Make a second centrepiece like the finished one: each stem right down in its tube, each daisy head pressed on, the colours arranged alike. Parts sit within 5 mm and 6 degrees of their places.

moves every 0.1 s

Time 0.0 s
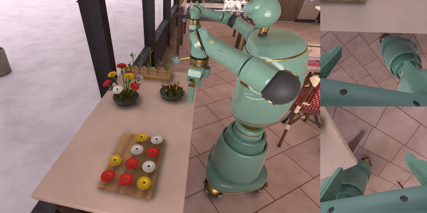C539 R560638609502600500540499591110e631602611 L533618413499600500541500591110e578575356

hold
R501498500 L501498500
R501494500e500496499 L501495500e507486503
R501490500e501492498 L501491499e511474505
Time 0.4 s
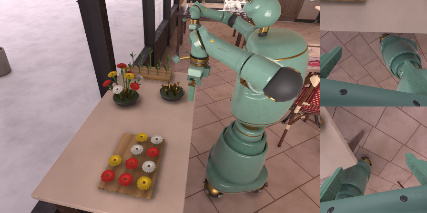C539 R560637609502600500540499591110e631601611 L533617413499600500541500591110e579572356

R501485499e501487497 L501486499e512468505
R501482499e501483496 L501482499e510467505
R500479499e501480496 L501478499e510465506
R500475500e501478496 L501475500500500501500e511464507
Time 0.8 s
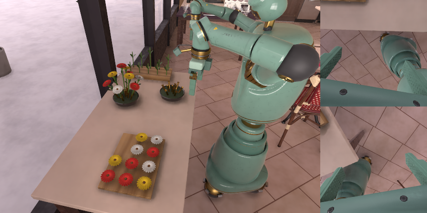C539 R561629609502600500540499591110e631595609 L534609413499600500541500591110e584558359

R501475500500500501500e501478496 L501475500e509467506
R501476500e501478496 L501477500e507469504
R500478500e500479496 L501479500e504471503
R500477500e500477495 L500478500e504471503
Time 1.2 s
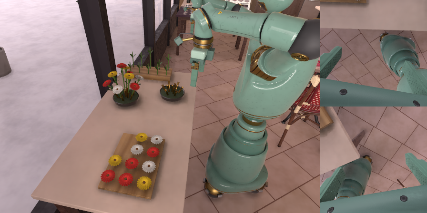C539 R561619609501600500540500591110e632585608 L534599413499600500541501591110e587545361

R501479500e500478496 L500478500e503473503
R501479500e500478496 L500478500e503474503
R500480499e500479496 L500480500e503475502
R500480499e500480496 L500480500e503475502
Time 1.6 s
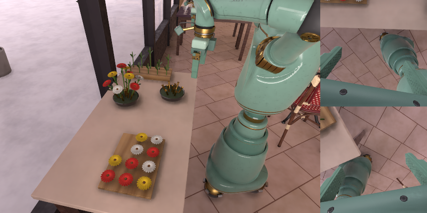C539 R561610609501600500540500591110e632576606 L534590413499600500541500591110e588533363

R500480500e500480496 L500480499e502475502
R500478500e500478496 L501478500e503474502
R500479500e500477496 L501479500e502475502
R501478500e500477496 L500478500e502474503
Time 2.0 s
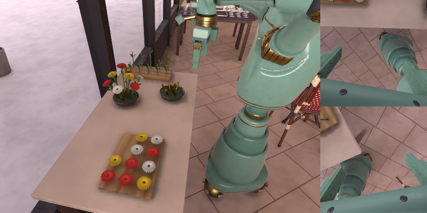C539 R561601609501600500540500591110e631567604 L534581413498600500541501591110e589523364

R501479500e500478496 L500478500e502475503
R500479500e499479497 L500479500e502476502
R500480500e499479497 L500480500e501477502
R500480500e499479497 L500480499e501477502
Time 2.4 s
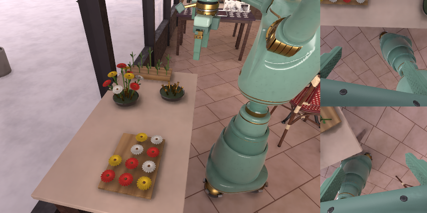C539 R561593609501600500540500591110e631558603 L534573413499600500541501591110e589512365

R501479500e499479497 L500479500e502476502
R501479500e499479497 L501479500e501476502
R500479500e499478497 L501479500e501476502
R500480500e499478497 L500479500e501476502
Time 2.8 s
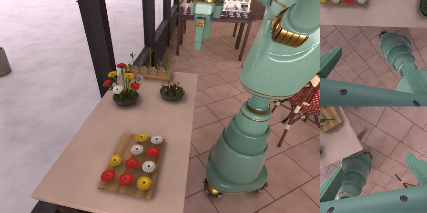C539 R561584609501600500541500591110e631549602 L534564413498600500541501591110e590502366

R500478500e499477497 L500478500e501476503
R500479500e499478497 L500479500e501476502
R500477500e499477497 L500478500e501475502
R501478500e499477497 L500478500e500475503
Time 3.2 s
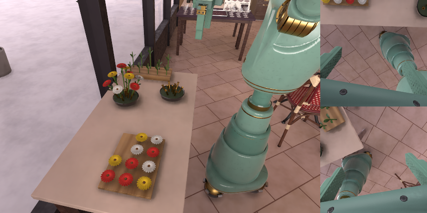C539 R560575609501600500540500591110e631540601 L533555413498600500541501591110e590492367

R501479500e499478498 L500478500e500476502
R500479500500500499500e499478498 L500479500500500499500e500476502
R500481500e499479498 L500481500e500477502
R500484500e500482499 L500484500e500478501
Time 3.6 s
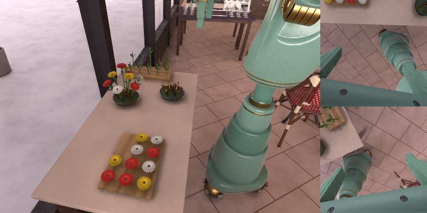C539 R560567609502600500540499591110e631531600 L533547413499600500541500591110e590482368

R500488499e501486499 L500488500e500483500
R500492499 L501492500e501489501
R500497500 Le501496501
hold
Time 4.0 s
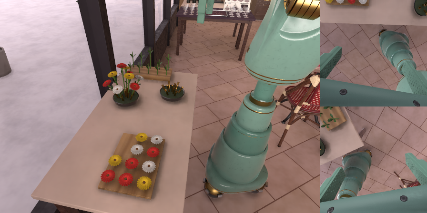C539 R560565609502600500540499591110e631527599 L533544413499600500541500591110e590477368

hold
hold
hold
B500499503
B501498512
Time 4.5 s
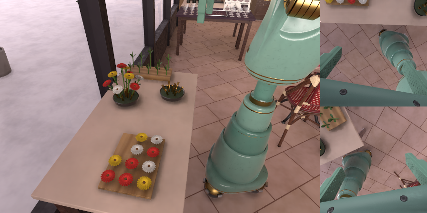C539 R560565609502600500540499592110e630527600 L534544413499600500540500591110e590477368

B502495524
B503493537
L500500500 B504491548
B505489558
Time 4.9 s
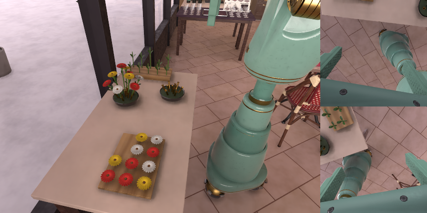C539 R547565603502600500531499595110e618527600 L540544405499600500531500595110e600477366

B505487567
B506486573
B507485578
B507484581
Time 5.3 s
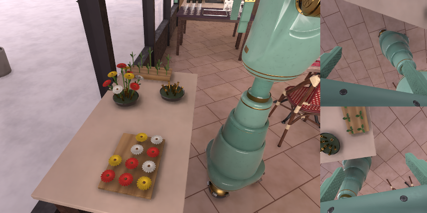C539 R521565586502600500511499599110e591526598 L555544391499600500511500599110e622477366

B507485581
B507485580
B506486576
B505486570
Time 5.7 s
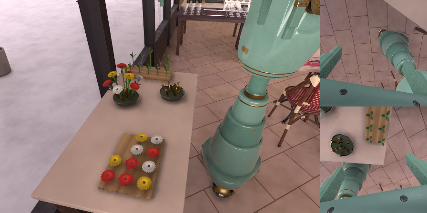C539 R497565562502600501488499599110e563526590 L575544380499600500488500599110e647477370

B505488562
B505490553
B504492543
B502494531
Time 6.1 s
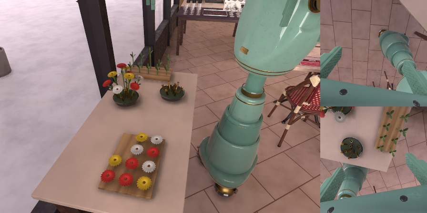C539 R484565543502600501472499596110e545526580 L590544375499600500473500596110e662477377

B501496518
hold
hold
hold
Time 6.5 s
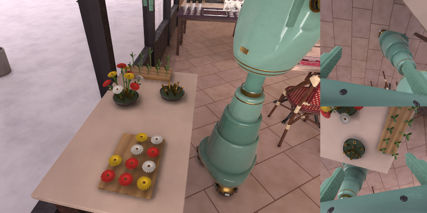C539 R482565539502600501469499595110e541526578 L593544374499600500469500595110e665477379

hold
hold
hold
hold
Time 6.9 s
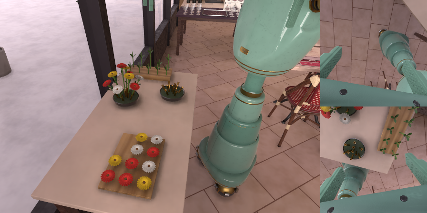C539 R482565538502600501469499595110e541526578 L593544374499600500470500595110e665477378

hold
R501500498499499500500
R502501496498497499500
R503502495497495499500
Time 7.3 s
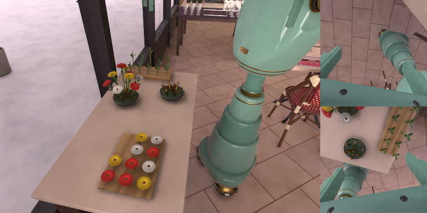C539 R483565538502600500468501595110e542527578 L593544374500600500470500595110e665477378

R503503493496493499500
R504504491494491498500e501500501
R505505487493489498500e501499501
R506504486491488498500e501501502
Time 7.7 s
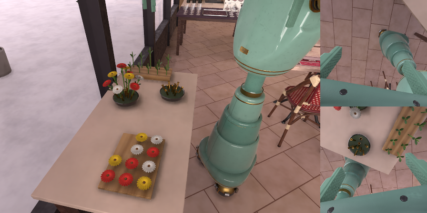C539 R484567534505600493456509589110e542527578 L593544374500600500470500595110e665477378

R507504483490487498500e500504501
R507504481488486498500e500504501
R509504479486485498500e500504502
R509503477484484499500e501504503
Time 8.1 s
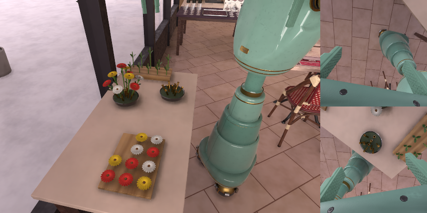C539 R487568527511597478440524576110e542529579 L593544374499600500470500595110e665477378

R510502475483483500500e501505503
R511499473481484500500e501504503
R511497472479485501500e500504503
R510493470477485502500e502506503
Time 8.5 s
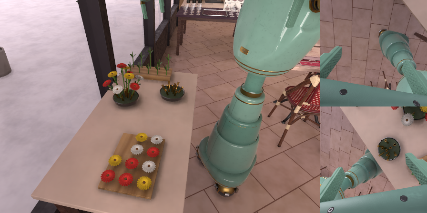C539 R492568516518588456424541551110e542530580 L593544374499600500470500595110e665477379

R509490470475486503500e500506502
R508487470473488504500e503505505
R506484471472491504500e503506505
R503479472471494505500e503506505
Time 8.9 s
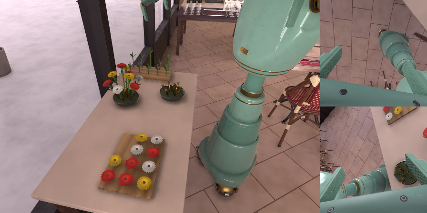C539 R495563504524568431415550519110e542532581 L593544374499600500470500595110e665477379

R500478474471497506500e503507505
R496474476470500507500e503507505
R490472480470503507500e503508504
R485472484471507507500e501507503
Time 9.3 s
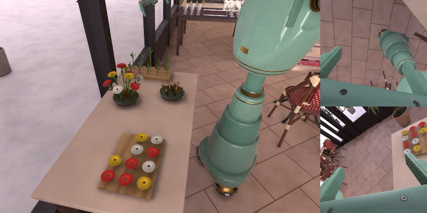C539 R494553494521537409411545498110e543535582 L593544374500600500470500595110e665477378

R479473489473512507500e502507505
R473474495475516506500e502507505
R468478502477519504500e503508505
R463483507479522503500e504508505
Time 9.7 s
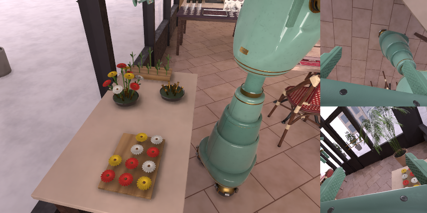C539 R483544491500503400407536502110e544538583 L593544374499600500470500595110e665477379

R459490513483524501500e504507505
R457500518487526498500e503508505
R456509523491527496500e503508505
R457518527496527493500e505507506
